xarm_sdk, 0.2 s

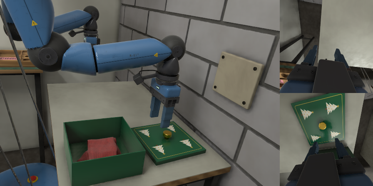R 503 -251 102, -1 0 -100, 9 -100 0, 57. L 368 306 133, 0 0 -100, 0 -100 0, 60. Base. Camera 191 -798 437, 36 85 -38, 93 -35 12
right.set_servo_cartesian([503.1, -251.3, 102.5, 179.9, 0.4, 5.3])
right.set_gripper_position(514)
left.set_servo_cartesian([367.7, 306.2, 133.1, 179.8, -0.1, 0.1])
left.set_gripper_position(543)
base.move(0.0, 0.0, 0.0)

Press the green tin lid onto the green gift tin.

right.set_servo_cartesian([529.2, -246.8, 89.1, 179.9, 0.3, 5.5])
left.set_servo_cartesian([367.7, 306.3, 133.0, 179.8, 0.0, 0.1])
